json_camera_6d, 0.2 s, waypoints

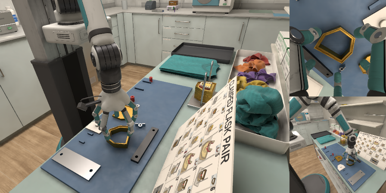R -97 100 617, 4 84 54, 42 -50 75, 104, tips 0 -61 147, 57 -19 146, 35 49 147, -35 48 147, -57 -18 147. Base. Camera 496, -4 -84 -54
{"arm": {"position": [-0.097, 0.100, 0.617], "rotation": [-0.906, -0.201, 0.372, 0.422, -0.505, 0.753], "gripper": 0.104, "thumb": [0.000, -0.061, 0.147], "index": [0.057, -0.019, 0.146], "middle": [0.035, 0.049, 0.147], "ring": [-0.035, 0.048, 0.147], "little": [-0.057, -0.018, 0.147]}, "base": [0.000, 0.000, 0.000]}

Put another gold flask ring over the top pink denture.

{"arm": {"position": [-0.096, 0.102, 0.617], "rotation": [-0.906, -0.202, 0.372, 0.422, -0.505, 0.753], "gripper": 0.105, "thumb": [0.000, -0.061, 0.147], "index": [0.058, -0.019, 0.146], "middle": [0.036, 0.049, 0.147], "ring": [-0.036, 0.049, 0.146], "little": [-0.058, -0.019, 0.147]}, "base": [0.000, 0.000, 0.000]}
